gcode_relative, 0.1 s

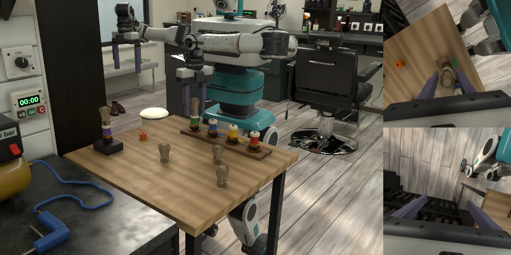R 256 -422 180, 0 0 -100, 0 100 0, 128. L 346 33 95, 0 0 -100, -92 40 0, 54. Base. Camera 1379 803 542, -74 -56 -37, -61 80 0

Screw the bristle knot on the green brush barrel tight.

T2 G91 G1 X0.0 Y0.0 Z0.0 A0.0 B0.0 C0.2 S50.2
